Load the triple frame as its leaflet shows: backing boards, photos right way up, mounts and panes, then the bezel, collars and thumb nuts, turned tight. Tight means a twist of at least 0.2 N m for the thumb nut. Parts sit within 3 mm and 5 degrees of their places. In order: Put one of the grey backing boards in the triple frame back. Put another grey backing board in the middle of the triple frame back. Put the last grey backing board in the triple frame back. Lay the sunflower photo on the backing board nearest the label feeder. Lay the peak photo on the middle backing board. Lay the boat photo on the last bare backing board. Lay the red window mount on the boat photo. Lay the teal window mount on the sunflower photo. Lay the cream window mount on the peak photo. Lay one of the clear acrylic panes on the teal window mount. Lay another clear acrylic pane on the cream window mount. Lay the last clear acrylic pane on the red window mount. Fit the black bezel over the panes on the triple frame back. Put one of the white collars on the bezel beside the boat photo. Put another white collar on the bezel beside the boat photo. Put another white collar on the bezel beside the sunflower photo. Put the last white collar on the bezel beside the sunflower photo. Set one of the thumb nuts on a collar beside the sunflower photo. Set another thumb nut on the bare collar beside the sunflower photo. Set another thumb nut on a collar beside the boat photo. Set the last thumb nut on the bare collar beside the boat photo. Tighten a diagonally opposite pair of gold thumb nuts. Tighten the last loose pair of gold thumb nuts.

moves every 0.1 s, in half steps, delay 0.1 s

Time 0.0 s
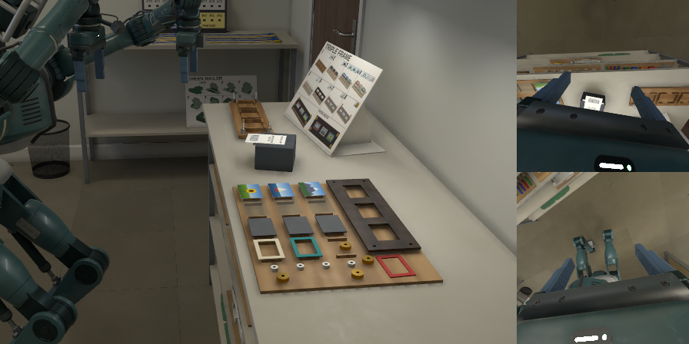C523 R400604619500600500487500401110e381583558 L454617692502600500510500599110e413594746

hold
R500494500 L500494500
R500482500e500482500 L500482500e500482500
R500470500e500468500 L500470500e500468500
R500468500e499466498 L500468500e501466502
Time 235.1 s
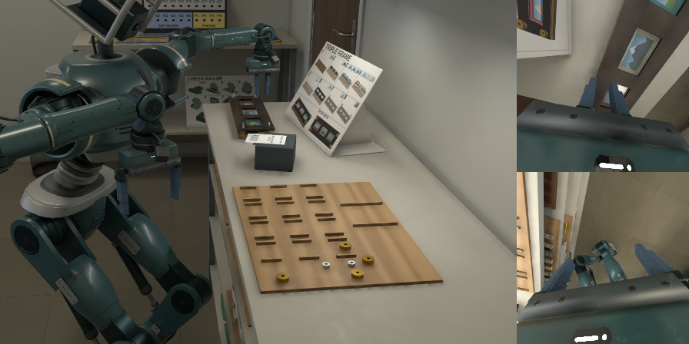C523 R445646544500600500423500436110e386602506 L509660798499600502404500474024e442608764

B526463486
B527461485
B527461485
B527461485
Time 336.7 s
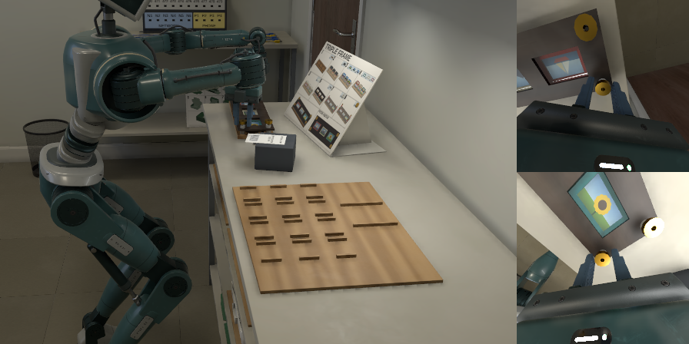C523 R494667735499600500596501471032e496603664 L502669827502600500532499595032e428617820

hold
hold
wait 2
R500498500500500500493 L500498500500502500493
R500498500500500500504 L500498500500500500504
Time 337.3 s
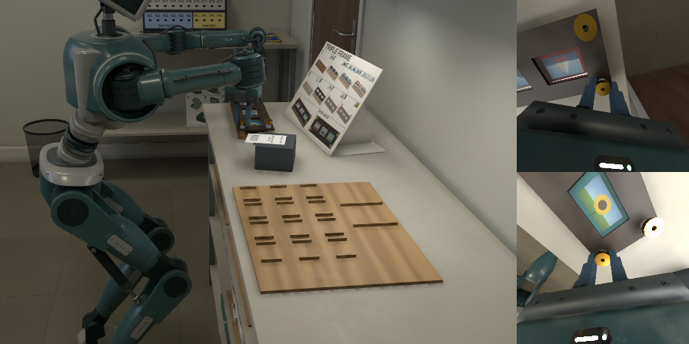C523 R494667735500600500596500471024e496603664 L502669827502600500532499595024e428617820

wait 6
R502498499
hold
hold
R502498499500546500500 L500498500500546500500
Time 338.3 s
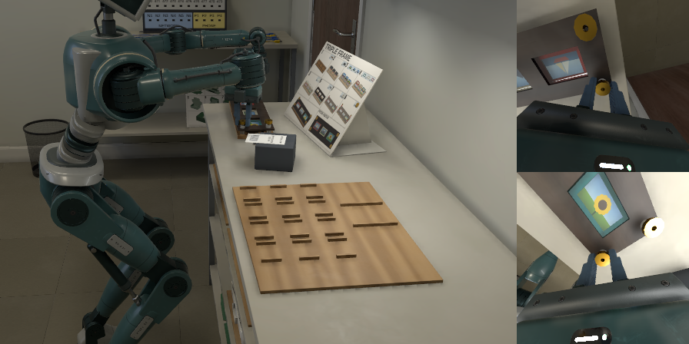C523 R494667735500600500596500471024e496603664 L502669827502600500532499595024e428617820

R502498499500590500500 L499500498500590500500
R500498500500610500500 L500500500500610500500
R500498500500612500500e496484502 L502500499500612500500
R500498500500612500500 L502500499500612500500
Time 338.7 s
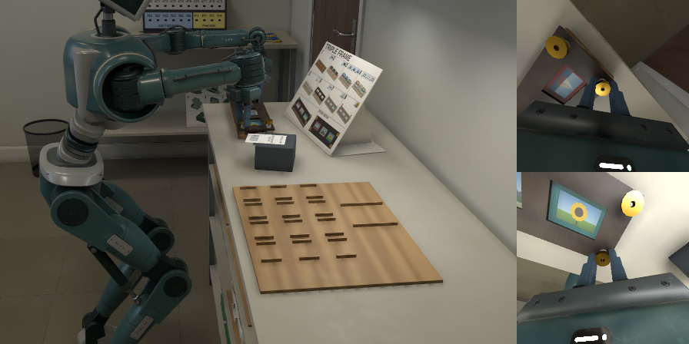C523 R492667735500600500561500421024e496602664 L502669827502600499581499559024e428617820

R502498499500612500500 L500500500500612500500
R502498499500612500500 L500500500500612500500
R502498499500610500500 L500500500500612500500
R499498498500612500500 L500498500500612500500
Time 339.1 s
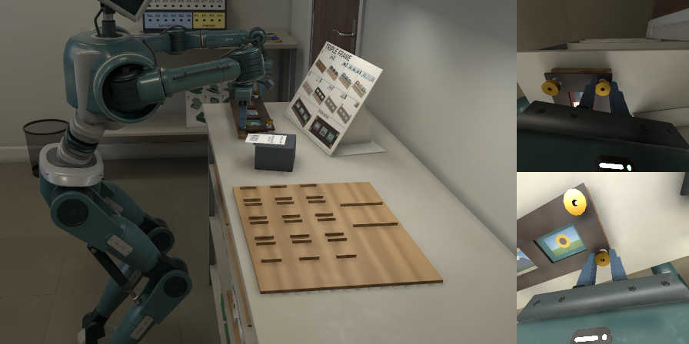C523 R489667737500600500485500401024e496600664 L502669828500600498598500482024e428617820

R499498498500612500500e496478500 L500498500500612500500
R499498498500612500500 L500498500502612499500
R499498498499612498500 L499498498502612499500
R499498498500612500500 L499498498500610500500
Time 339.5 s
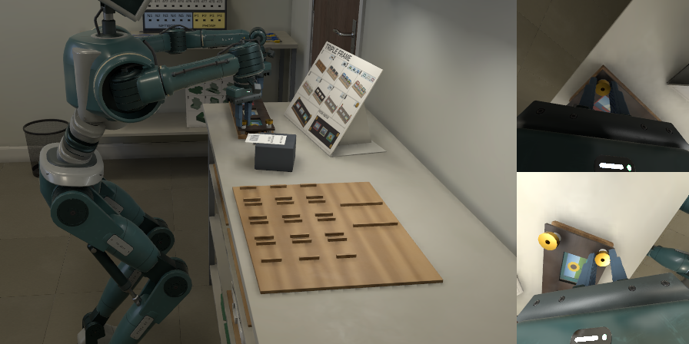C523 R489667740500600501419500442024e495596665 L503669828499600499555500417024e428616820

R498498496500612500500 L499498498500612500500
R498498496500612500500 L499498498500612500500
R498498496498612501500 L500498500500612500500
R496498497498610501500e490476507 L500498500500612500500
